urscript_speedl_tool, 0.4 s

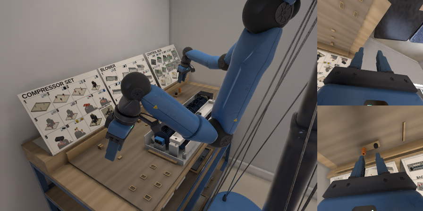R 161 519 1404, -15 97 19, -73 2 -69, 33. L -142 391 462, -37 93 3, -23 -6 -97, 39. Base. Camera 666, -1 46 89, 100 2 0

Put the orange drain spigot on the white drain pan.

speedl(in_tool([-0.076, -0.066, 0.021, 0.05, -0.02, 0.35]), a=5) # right
rq_move(169) # right
speedl(in_tool([0.000, 0.000, 0.000, 0.00, 0.00, 0.00]), a=5) # left
rq_move(149) # left
set_base([0.000, 0.000, 0.000])
